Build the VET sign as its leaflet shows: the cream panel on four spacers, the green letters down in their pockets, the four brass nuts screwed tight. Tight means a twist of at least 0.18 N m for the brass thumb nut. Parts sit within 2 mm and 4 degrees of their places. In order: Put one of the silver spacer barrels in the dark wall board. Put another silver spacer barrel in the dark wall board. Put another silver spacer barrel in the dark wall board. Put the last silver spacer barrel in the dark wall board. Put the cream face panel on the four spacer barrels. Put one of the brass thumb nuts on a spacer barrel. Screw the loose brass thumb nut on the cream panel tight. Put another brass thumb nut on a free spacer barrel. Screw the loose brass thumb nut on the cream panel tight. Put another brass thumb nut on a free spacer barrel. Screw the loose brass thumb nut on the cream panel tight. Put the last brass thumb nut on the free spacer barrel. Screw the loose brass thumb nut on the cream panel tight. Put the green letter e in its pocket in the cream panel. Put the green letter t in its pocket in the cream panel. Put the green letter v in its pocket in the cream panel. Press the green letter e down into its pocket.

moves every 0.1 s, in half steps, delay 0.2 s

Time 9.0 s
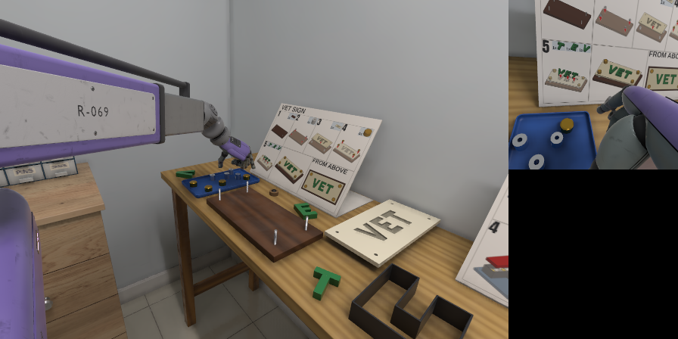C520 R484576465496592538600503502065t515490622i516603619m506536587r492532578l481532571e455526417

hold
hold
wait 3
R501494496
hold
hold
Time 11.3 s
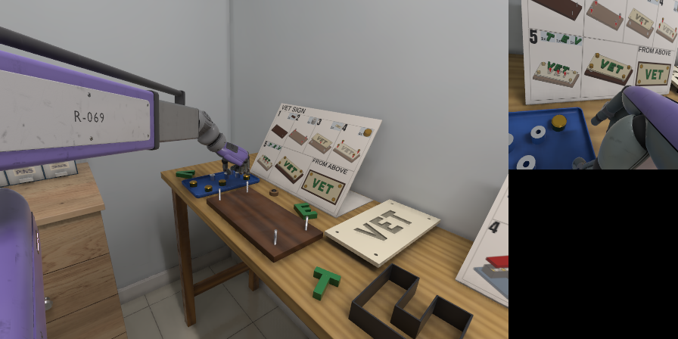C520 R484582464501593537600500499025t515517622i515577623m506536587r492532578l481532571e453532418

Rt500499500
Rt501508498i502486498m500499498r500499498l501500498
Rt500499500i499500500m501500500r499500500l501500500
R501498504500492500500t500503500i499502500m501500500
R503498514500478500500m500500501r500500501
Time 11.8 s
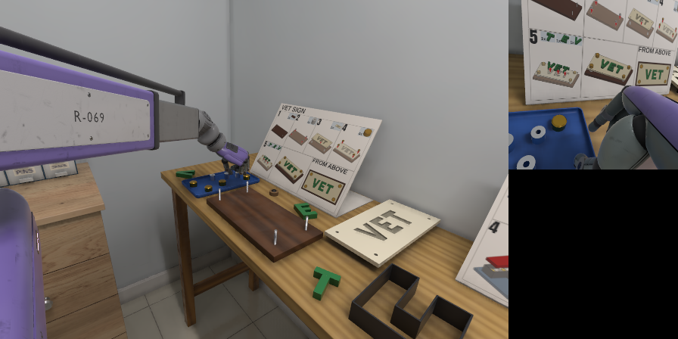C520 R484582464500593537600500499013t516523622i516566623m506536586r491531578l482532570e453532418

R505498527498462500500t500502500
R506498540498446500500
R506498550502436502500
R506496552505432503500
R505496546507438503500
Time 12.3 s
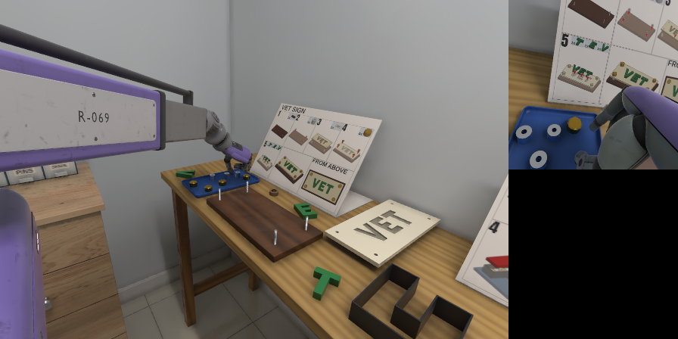C520 R485583472488594533595501532015t515524622i515571623m506536587r492531579l482532571e461532418

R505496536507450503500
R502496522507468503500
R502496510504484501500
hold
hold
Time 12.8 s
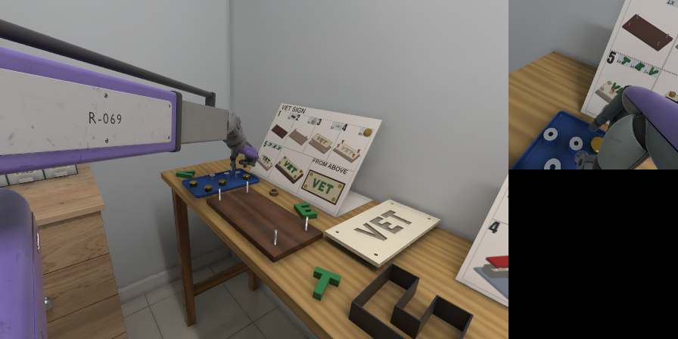C520 R485582480475592530577500563014t515524622i515571623m506536587r492531579l482532571e472532420

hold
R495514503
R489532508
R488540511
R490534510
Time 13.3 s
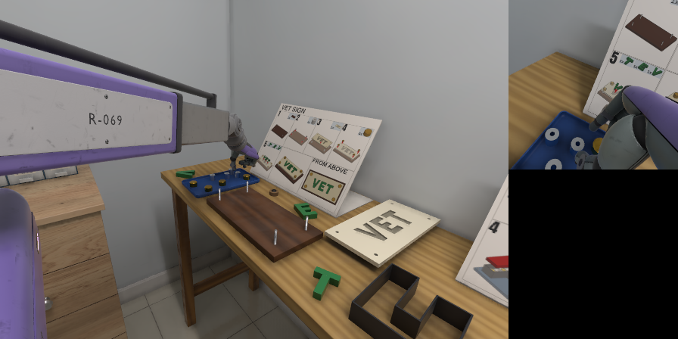C520 R484585481475592530577500564014t515524622i515571623m506536587r492531579l482532571e472535421

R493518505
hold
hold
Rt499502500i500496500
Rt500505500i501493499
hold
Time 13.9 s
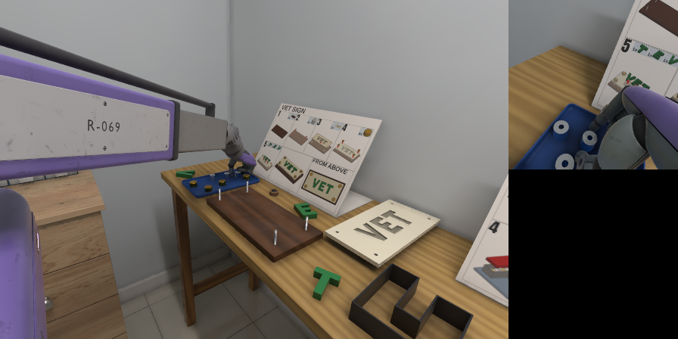C520 R483590482475592530577500564014t515524622i515570623m506536587r492531579l482532571e471539423

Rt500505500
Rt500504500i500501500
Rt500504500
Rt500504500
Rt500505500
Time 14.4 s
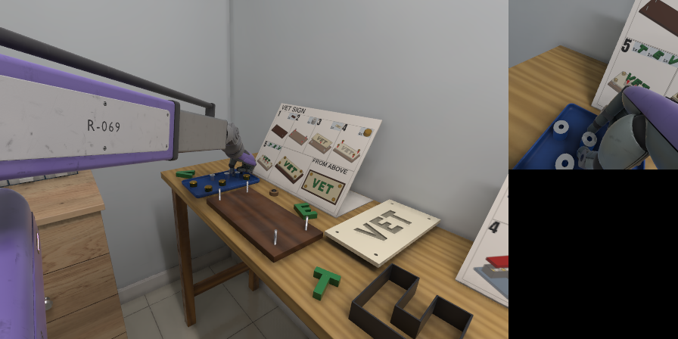C520 R483590482475592530577500564005t515530622i516564622m506536587r492531579l482532571e471539423

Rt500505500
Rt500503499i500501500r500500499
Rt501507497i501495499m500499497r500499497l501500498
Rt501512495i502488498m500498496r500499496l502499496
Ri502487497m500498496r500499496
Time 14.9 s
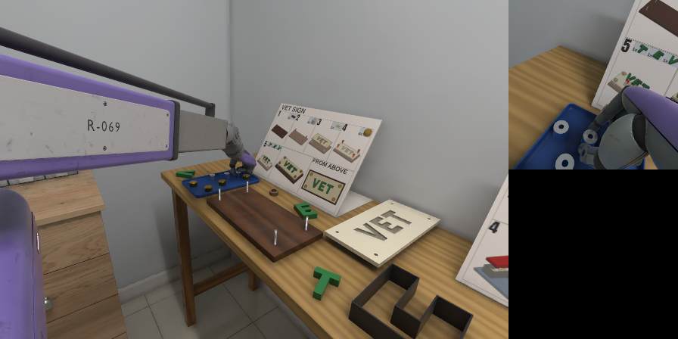C520 R483590482475592530577500564002t516534622i515567622m506536587r492531578l482532571e471539423

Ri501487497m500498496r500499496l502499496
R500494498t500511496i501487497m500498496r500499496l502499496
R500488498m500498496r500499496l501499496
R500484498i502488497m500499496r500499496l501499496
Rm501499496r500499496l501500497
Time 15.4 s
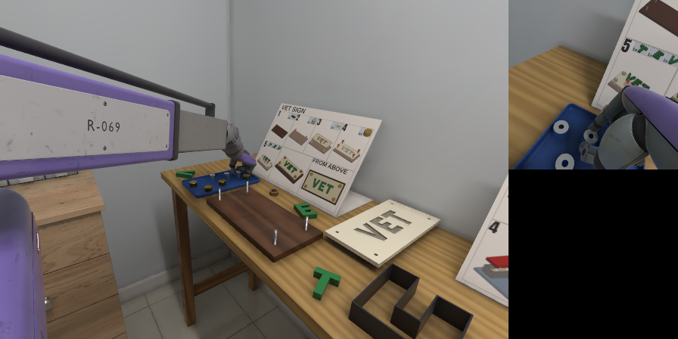C520 R483590482475592530577500564000t516535621i515565622m506533581r492530573l483530564e471539423

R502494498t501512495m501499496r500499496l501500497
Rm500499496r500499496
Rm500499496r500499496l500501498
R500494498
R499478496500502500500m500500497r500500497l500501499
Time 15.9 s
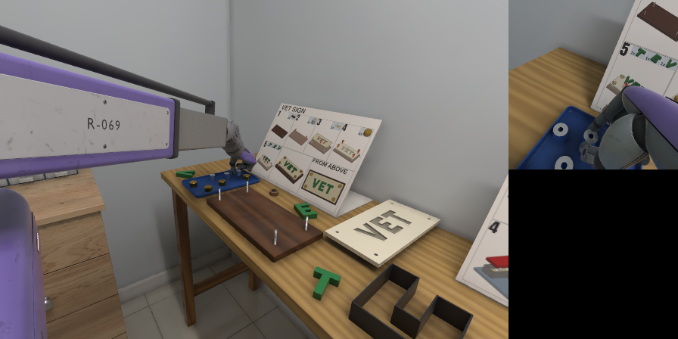C520 R483589482475592530577500564000t515536621i516565622m507532574r492528568l484530559e471538423

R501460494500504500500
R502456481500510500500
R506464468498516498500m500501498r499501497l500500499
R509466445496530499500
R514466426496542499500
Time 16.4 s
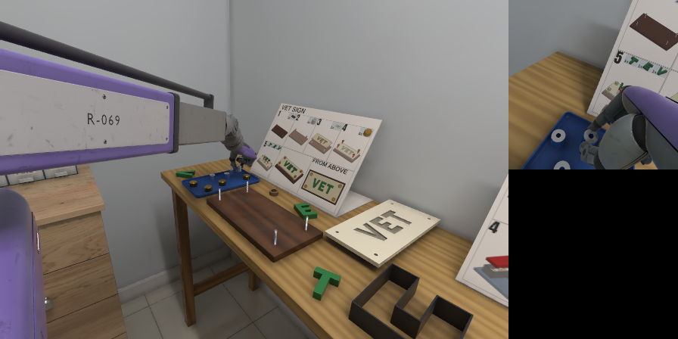C520 R483582480476592531580500560000t515536621i516565622m507532572r492528566l483531558e469532420

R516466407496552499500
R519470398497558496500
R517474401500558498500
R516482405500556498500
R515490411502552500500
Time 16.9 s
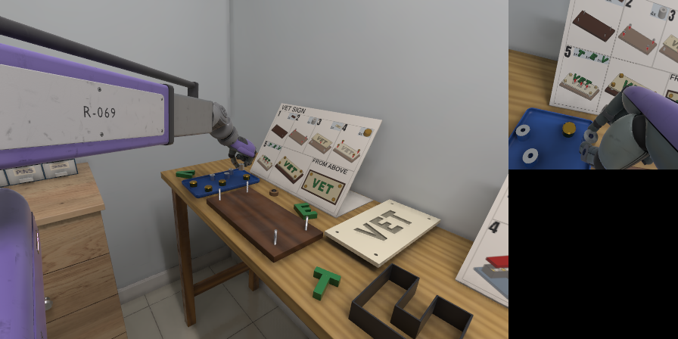C520 R487575461490593535597500525000t515536621i516565622m507532570r492529564l483531556e461525407

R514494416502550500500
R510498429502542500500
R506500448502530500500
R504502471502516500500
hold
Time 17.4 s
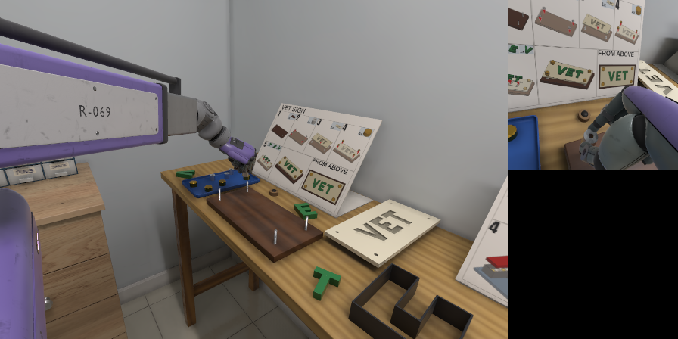C520 R491573441506592539599500484000t515536621i516565622m507532570r492529564l483531556e456524398

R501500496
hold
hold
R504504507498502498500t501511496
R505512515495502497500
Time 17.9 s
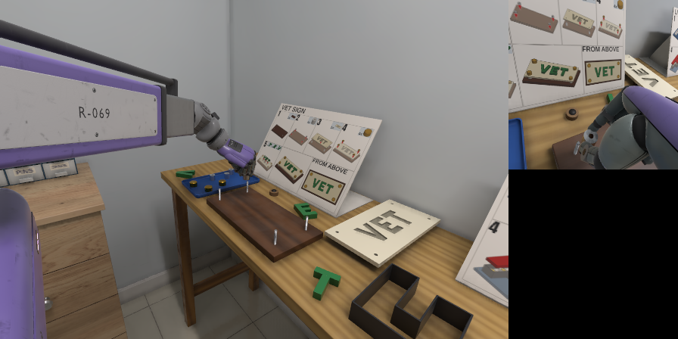C520 R491573439507592539598500482000t515536621i516565622m507532570r492529564l483531556e456524397

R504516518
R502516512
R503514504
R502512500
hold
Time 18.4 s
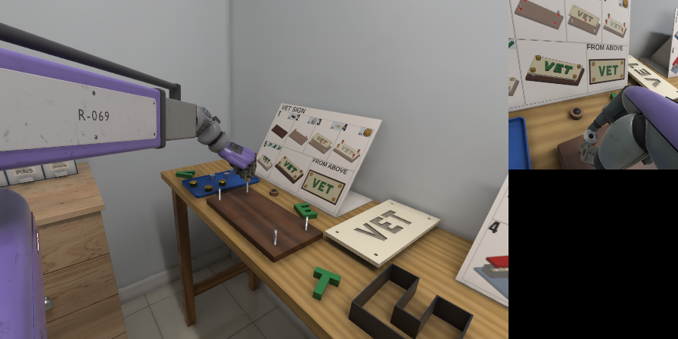C520 R492577443509593537598498481000t515536621i516564622m507532570r492529564l483531556e456528402

R500502498t501509497i501490498
Rt500504499i500495499
Rt500502500i500496500m500500501l501500502
Rm500500502r500501500l501500503
R502506498t501504499m500500503
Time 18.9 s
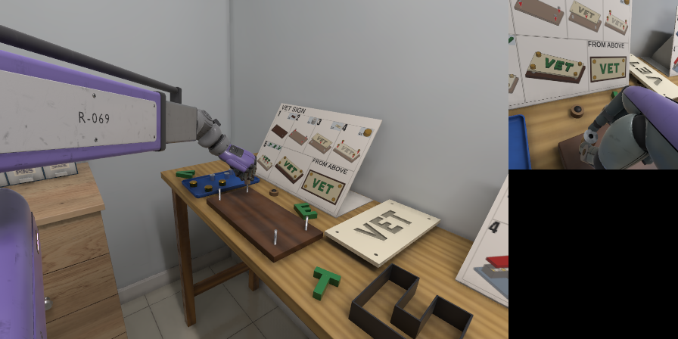C520 R492579443509593537598498481000t515535622i515565622m507532570r492529564l483531556e456529402

R502520498t501507499i501494499l501500503
R500534498i501494499r499500500
R500538498t500508498
R500528498t500504499i500497500r500500499l500500501
R500514498t500499500i500499500r500500499l500500499
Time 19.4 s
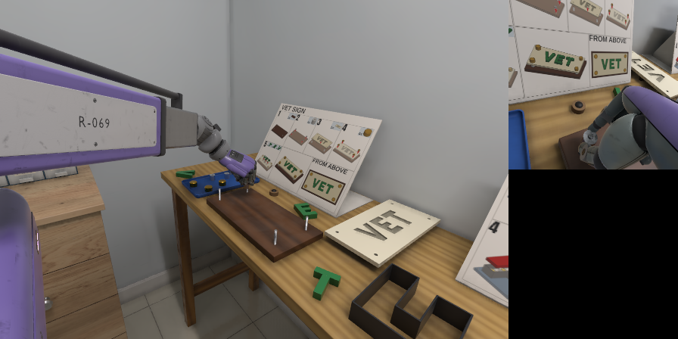C520 R492584443509593537598498481000t516535623i516565623m507532573r492529566l483531559e456534402

Ri499500500
Rt500498499i500501500
hold
Rt500498499i500501500
R502498498t500495500i500505500r500500501l501500501
Rt500491500i500508500m500501507r500500503l500500502
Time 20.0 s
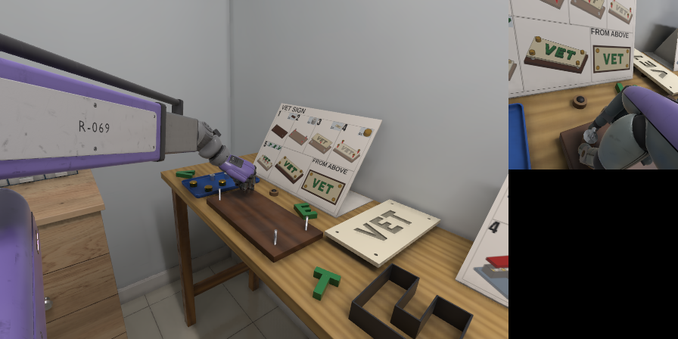C520 R492586443509593537598498481002t516533622i515566623m507532573r492529566l482530558e456535402

Ri500506500l500501508
Ri500502500m499501505r500499506l500501506
Ri500498500m499501503r500500506l501500507
Rm499501503r500500505l501500505
Rm500501503l500500504
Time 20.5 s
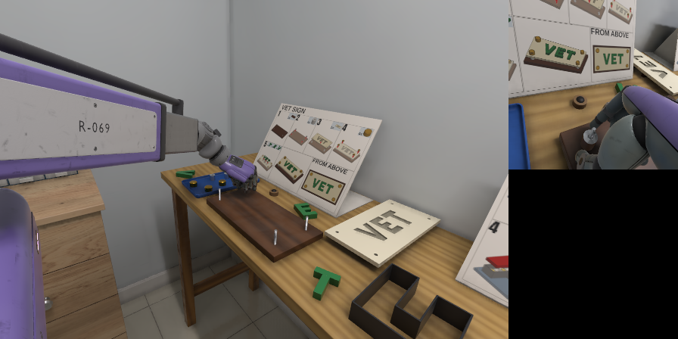C520 R492586443509593537598498481014t515524622i515572623m506533580r492529572l482531564e456535402

Rm500501503r499501502
Rm500501503r499501502l500501502
R499494496m500501503
R498476490m500501503r500501502l500501502
R495460487500498500500m500501502r500501501
R492458500l500501502
R488466521500496498500m500501501
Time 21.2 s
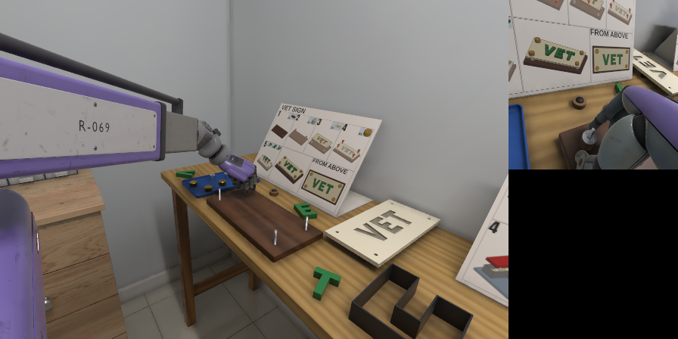C520 R492584442509593537598498481014t516524622i515571623m506535586r491531578l482531569e456532400

R478478555498494498500
R469486582498492498500
R460492598500488498500
R454500597500486500500
R449508592500486502500
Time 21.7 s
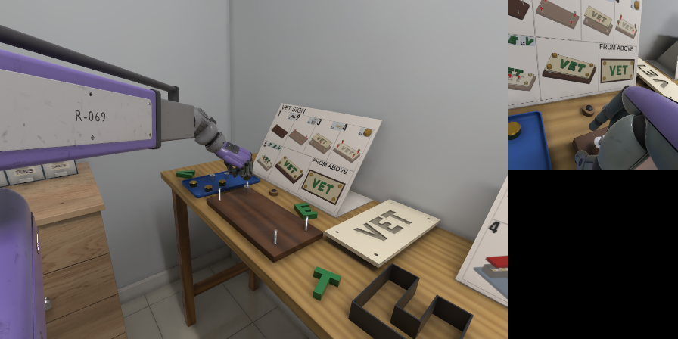C520 R487578453508593536599497485014t516524622i515571623m506536587r491531578l481532570e451528413

R447516582503486504500
R452520565505488505500
R460520545503490505500
R478512523503494504500
hold
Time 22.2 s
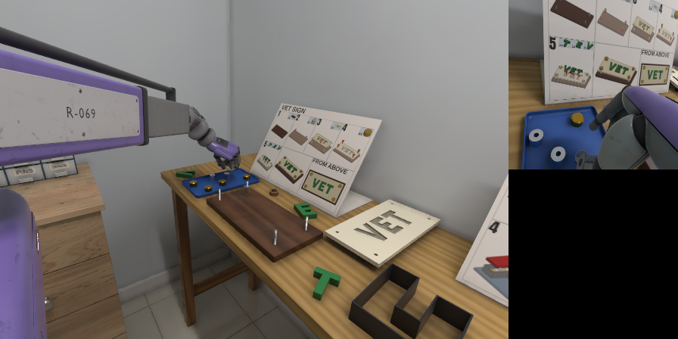C520 R474581474502593537600499496014t516524622i515571623m506536587r491531578l481532570e444532428

hold
hold
R499514506
R496532513
R495540517
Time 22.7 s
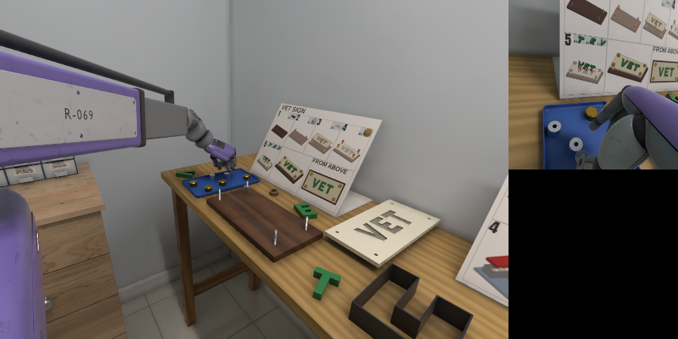C520 R472583476501592538600500498014t516524622i515571623m506536587r491531578l481532570e443533429

R498532513
R499518506
hold
hold
Rt500501500
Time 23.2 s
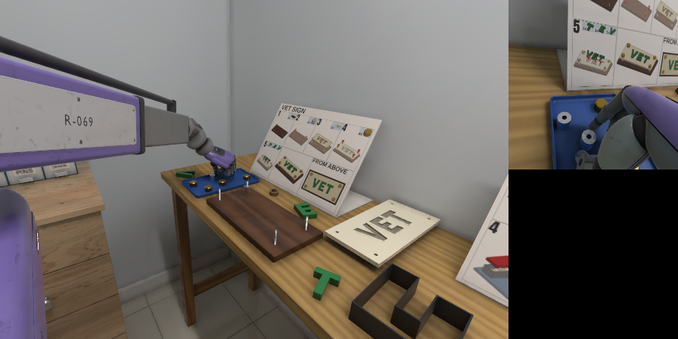C520 R472590479501592538600500498014t516524622i515571623m506536587r491531578l481532570e443539432

Rt500504500i500497500
hold
Rt500504500
Rt500504500i500497500
Ri500497500
Rt499503500i500497499
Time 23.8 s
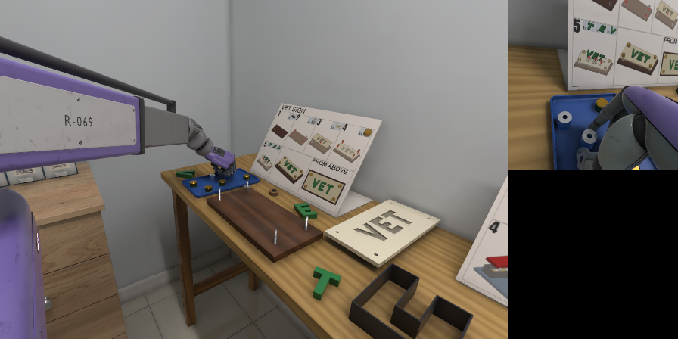C520 R472590479501592538600500498008t516529622i515568623m506536587r491531578l481532570e443539432

Rt499503500i500496499
Rt499503500
Rt500499500i500503500
Rt501504498i500501500m500500499r500500499l501500500
Rt501510497i501494499m500498496r500499496l501499497
